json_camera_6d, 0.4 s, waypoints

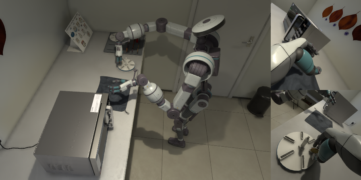R -157 -296 2161, -2 68 73, -14 73 -67, 30, tips 21 33 154, 33 82 155, 9 85 154. L -191 -43 1737, -90 -10 42, 37 -68 64, 56, tips 21 -20 153, 34 -96 154, 9 -96 154. Base. Camera 1439, 2 -68 -73
{"right": {"position": [-0.157, -0.296, 2.161], "rotation": [0.990, 0.115, -0.082, -0.140, 0.726, -0.674], "gripper": 0.030, "thumb": [0.021, 0.033, 0.154], "index": [0.033, 0.082, 0.155], "middle": [0.009, 0.085, 0.154]}, "left": {"position": [-0.191, -0.043, 1.737], "rotation": [-0.222, -0.731, -0.645, 0.371, -0.675, 0.638], "gripper": 0.056, "thumb": [0.021, -0.020, 0.153], "index": [0.034, -0.096, 0.154], "middle": [0.009, -0.096, 0.154]}, "base": [0.000, 0.000, 0.000]}

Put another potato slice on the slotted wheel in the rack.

{"right": {"position": [-0.157, -0.300, 2.157], "rotation": [0.990, 0.115, -0.082, -0.140, 0.726, -0.674], "gripper": 0.031, "thumb": [0.021, 0.032, 0.154], "index": [0.033, 0.083, 0.155], "middle": [0.009, 0.084, 0.154]}, "left": {"position": [-0.191, -0.043, 1.737], "rotation": [-0.222, -0.731, -0.645, 0.371, -0.675, 0.638], "gripper": 0.056, "thumb": [0.022, -0.020, 0.153], "index": [0.034, -0.097, 0.154], "middle": [0.009, -0.096, 0.154]}, "base": [0.000, 0.000, 0.000]}
